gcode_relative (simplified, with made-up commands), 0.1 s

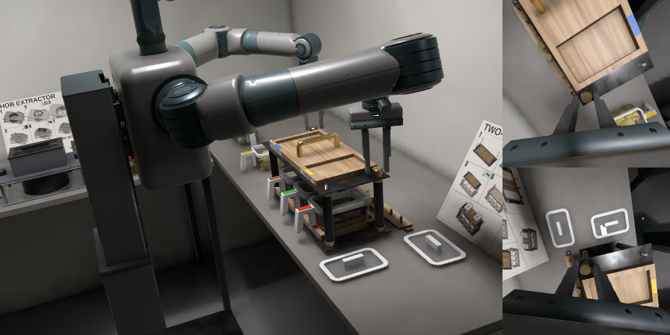R 558 -107 209, 0 0 -100, -93 38 0, 36. L 567 304 208, 0 0 -100, -93 37 0, 36. Base. Camera -117 -1295 820, 25 89 -39, 94 -32 -12

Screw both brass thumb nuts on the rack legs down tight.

T1 G91 G1 X1.4 Y-0.1 Z-0.3 A0.0 B0.0 C11.7 S36.3
T2 G91 G1 X-1.3 Y-0.3 Z-0.1 A-0.1 B0.0 C11.6 S35.8
